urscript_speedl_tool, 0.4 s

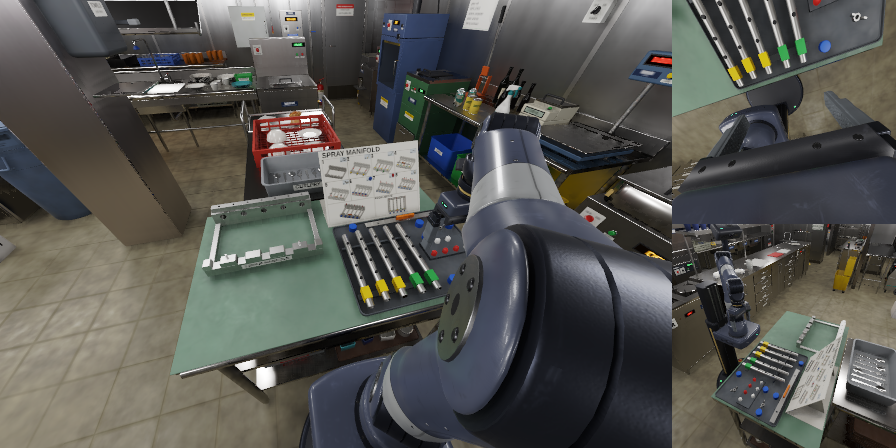R 255 367 335, 0 100 0, 98 0 22, 110. Base. Camera 657, 0 69 72, 100 0 0

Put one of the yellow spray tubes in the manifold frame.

speedl(in_tool([0.000, 0.000, 0.000, 0.00, 0.00, 0.00]), a=5)
rq_move(0)
set_base([0.032, -0.045, 0.079])
